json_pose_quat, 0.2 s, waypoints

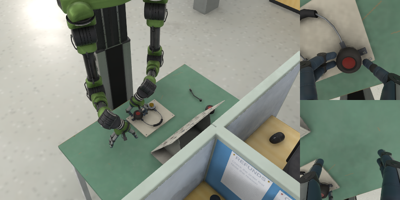R 474 -238 942, 0 0 -100, -20 -98 0, 126, tips 0 -75 145, 12 74 147, -12 74 146. L 314 -53 888, 2 0 -100, -33 -94 0, 60, tips 0 38 139, 12 -39 140, -12 -40 139. Base. Camera 1346 -614 2307, -57 36 -74, 53 85 0
{"right": {"position": [0.474, -0.238, 0.942], "rotation": [0.001, 0.995, -0.100, 0.001], "gripper": 0.126, "thumb": [0.000, -0.075, 0.145], "index": [0.012, 0.074, 0.147], "middle": [-0.012, 0.074, 0.146]}, "left": {"position": [0.314, -0.053, 0.888], "rotation": [0.000, 0.986, -0.169, 0.013], "gripper": 0.060, "thumb": [0.000, 0.038, 0.139], "index": [0.012, -0.039, 0.140], "middle": [-0.012, -0.040, 0.139]}, "base": [0.000, 0.000, 0.000]}

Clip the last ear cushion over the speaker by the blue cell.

{"right": {"thumb": [0.000, -0.075, 0.146]}, "left": {"position": [0.314, -0.043, 0.917], "rotation": [0.000, 0.988, -0.156, 0.012], "gripper": 0.066, "thumb": [0.000, 0.042, 0.143], "index": [0.012, -0.042, 0.144], "middle": [-0.012, -0.043, 0.144]}}
